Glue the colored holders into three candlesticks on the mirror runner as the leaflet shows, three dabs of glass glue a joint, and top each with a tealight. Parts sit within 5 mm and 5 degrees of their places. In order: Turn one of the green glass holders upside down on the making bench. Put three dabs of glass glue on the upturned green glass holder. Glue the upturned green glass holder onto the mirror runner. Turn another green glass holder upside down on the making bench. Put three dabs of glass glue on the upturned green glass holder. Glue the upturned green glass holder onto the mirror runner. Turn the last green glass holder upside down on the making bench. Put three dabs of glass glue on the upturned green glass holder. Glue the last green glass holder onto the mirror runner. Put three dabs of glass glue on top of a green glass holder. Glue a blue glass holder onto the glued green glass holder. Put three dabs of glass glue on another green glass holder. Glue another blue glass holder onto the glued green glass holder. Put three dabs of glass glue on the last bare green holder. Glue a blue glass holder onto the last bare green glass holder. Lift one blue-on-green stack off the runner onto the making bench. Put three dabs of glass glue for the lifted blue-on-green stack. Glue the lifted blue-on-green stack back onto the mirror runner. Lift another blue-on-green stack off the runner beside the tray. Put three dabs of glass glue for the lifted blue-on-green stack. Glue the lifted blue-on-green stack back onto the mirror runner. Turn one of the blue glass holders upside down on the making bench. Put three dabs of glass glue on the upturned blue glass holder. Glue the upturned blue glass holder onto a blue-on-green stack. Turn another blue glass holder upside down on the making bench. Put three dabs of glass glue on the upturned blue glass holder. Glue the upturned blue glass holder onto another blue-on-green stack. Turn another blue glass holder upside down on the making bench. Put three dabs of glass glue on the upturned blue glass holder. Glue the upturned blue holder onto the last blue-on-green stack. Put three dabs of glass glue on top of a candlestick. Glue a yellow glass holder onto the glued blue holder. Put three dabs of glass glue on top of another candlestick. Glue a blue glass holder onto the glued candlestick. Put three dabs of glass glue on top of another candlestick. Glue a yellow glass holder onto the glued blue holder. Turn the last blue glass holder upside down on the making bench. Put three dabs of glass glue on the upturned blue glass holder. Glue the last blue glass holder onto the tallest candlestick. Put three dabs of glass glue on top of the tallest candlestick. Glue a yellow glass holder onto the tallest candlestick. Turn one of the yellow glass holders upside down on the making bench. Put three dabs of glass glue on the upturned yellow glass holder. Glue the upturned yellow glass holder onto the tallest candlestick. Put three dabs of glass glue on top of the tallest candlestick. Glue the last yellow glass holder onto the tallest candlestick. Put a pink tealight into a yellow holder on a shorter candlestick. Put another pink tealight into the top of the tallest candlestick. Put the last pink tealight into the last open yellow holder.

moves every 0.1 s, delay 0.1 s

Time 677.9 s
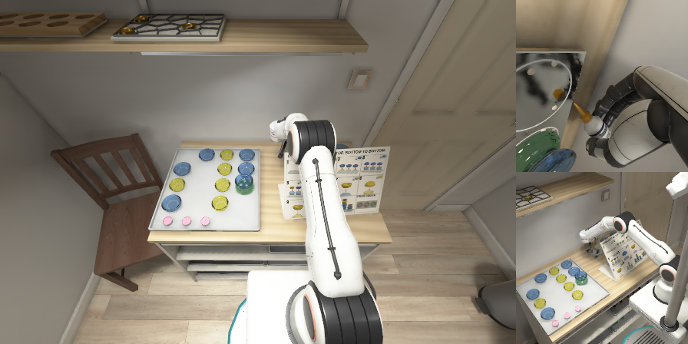C549 R568686470589543517465539585027t522540677i534589678m509590678r485560583l470558575e532582349 E500550

R499503497
R498501498
R499500499r500499500
hold
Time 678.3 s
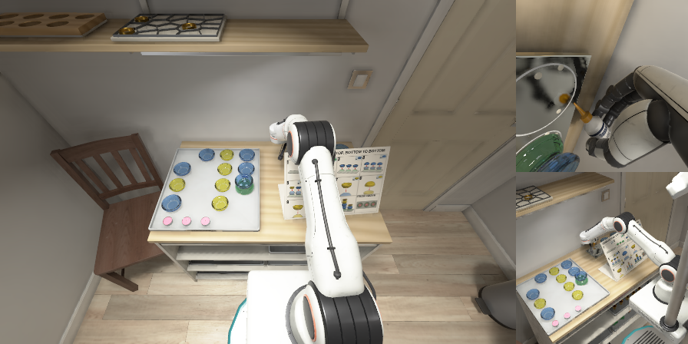C549 R568688470589543518464539585027t522540677i534589678m509590678r485560583l470558575e532582349 E500550

Rt499507498
hold
Rt500509498i499496499
Rt500513497i499494499m500494498r500501499
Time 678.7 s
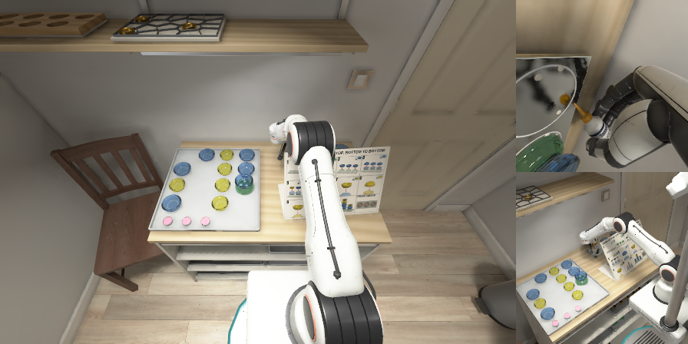C549 R568688470589543518464539585027t521540677i534589678m509590678r485559583l470557575e532582349 E500550

Rt501515496i499493498m500493497r500501498l500501498
Rr500501497
Rm500492497r500501497l500501498
hold
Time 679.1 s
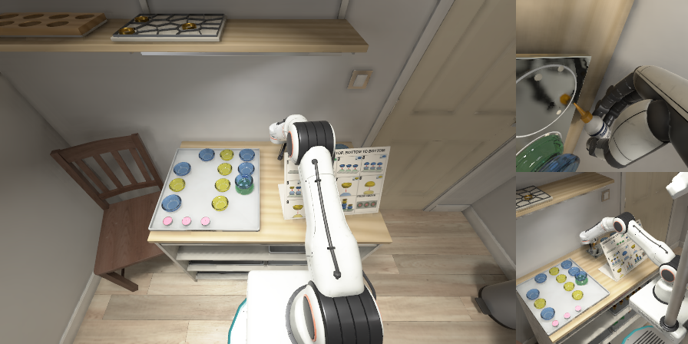C549 R568688470589543518464539585026t522541677i534589678m509589678r486560582l469558574e532582349 E500550

hold
hold
R500501498
R499503497
R499504497
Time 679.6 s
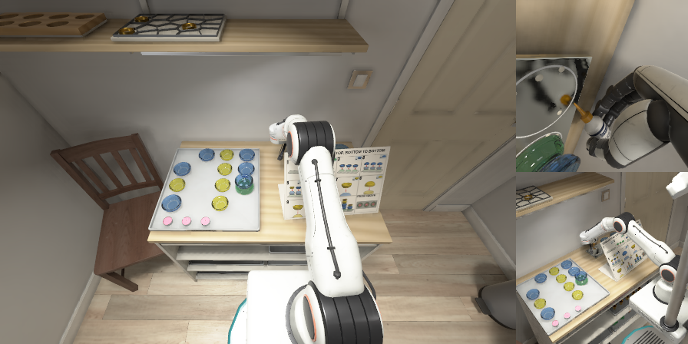C549 R568689469589543518464539585026t522541677i534588678m509589678r486561580l469559573e532582349 E500550

R499502498
R500501499
hold
hold
